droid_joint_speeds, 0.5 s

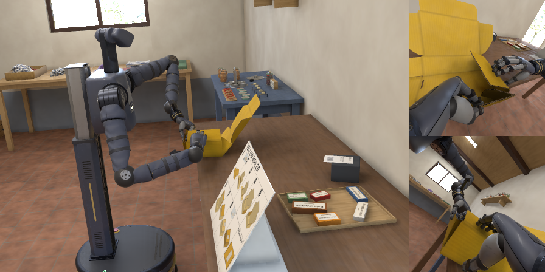R joints 5 28 -12 103 -67 65 102, 426 -75 843, 12 78 -61, 9 61 79, 85, tips 15 -2 125, 21 97 125, 5 97 125, -13 96 122, -28 96 107. L joints 106 41 -147 135 163 34 -9, 377 43 843, -16 -69 -70, -99 14 9, 0, tips 15 -36 124, 21 -47 124, 6 -50 125, -12 -53 121, -26 -52 109. Torso joints 631. Base. Camera 386 -2010 1517, 4 95 -31, 100 -6 -6

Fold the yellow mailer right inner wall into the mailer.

[-0.02, 0.03, 0.04, 0.00, 0.04, 0.03, -0.02, 0.27, 0.000, 0.000, 0.000, -0.001, -0.005, 0.001, -0.001, -0.003, 0.002, 0.000, 0.000, 0.000, 0.000, 0.000, 0.000, 0.00, 0.00, 0.00, 0.00, 0.00, 0.00, 0.00, 0.99, 0.004, 0.000, -0.002, 0.000, -0.002, 0.000, 0.000, 0.000, 0.000, 0.000, 0.000, 0.000, 0.000, 0.000, 0.000, 0.000, 0.000, 0.000, 0.000]
